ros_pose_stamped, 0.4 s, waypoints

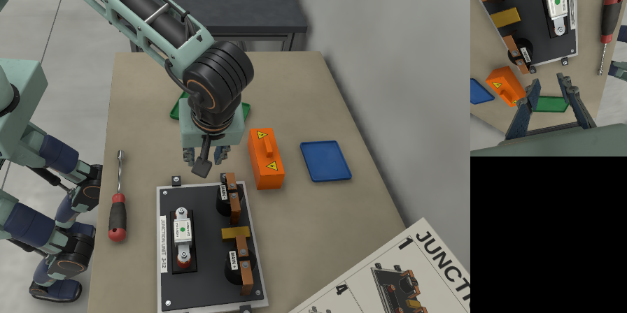R 546 -177 129, -5 32 -95, -99 -15 0, 40. Camera 555 -620 674, 7 63 -77, 100 0 9
pose: {position: {x: 0.5456, y: -0.1769, z: 0.1288}, orientation: {x: -0.750, y: 0.641, z: 0.125, w: 0.105}}
gripper: {position: 0.0405}

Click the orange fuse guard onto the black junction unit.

pose: {position: {x: 0.6097, y: -0.1384, z: 0.1315}, orientation: {x: -0.755, y: 0.650, z: 0.064, w: 0.058}}
gripper: {position: 0.0401}
